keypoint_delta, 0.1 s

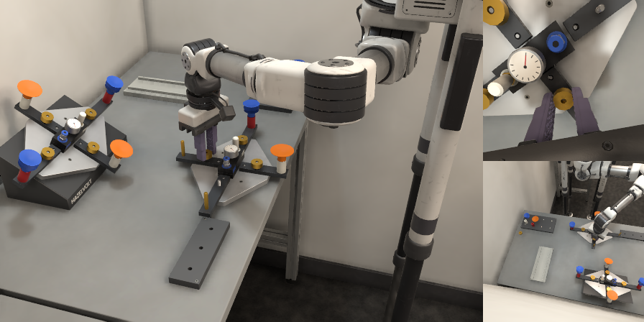R -83 669 1027, 0 100 0, -63 0 -78, 23. Base. Camera 1573, 0 56 83, 100 1 0

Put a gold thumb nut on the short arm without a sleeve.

R499502501492500474509500525 B500500500
